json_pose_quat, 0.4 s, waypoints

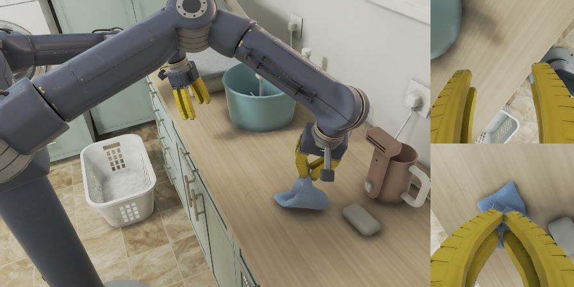R 646 -422 118, 2 29 -96, 73 -66 -19, 0. L 567 18 100, 16 -23 -96, -85 -53 -1, 78. Camera 161 -880 740, 36 69 -63, 86 -51 -7
{"right": {"position": [0.646, -0.422, 0.118], "rotation": [0.130, -0.909, -0.391, -0.064], "gripper": 0.000}, "left": {"position": [0.567, 0.018, 0.100], "rotation": [0.062, 0.865, -0.483, 0.125], "gripper": 0.078}}

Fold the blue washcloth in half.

{"right": {"position": [0.647, -0.439, 0.118], "rotation": [0.145, -0.969, -0.196, -0.029]}}
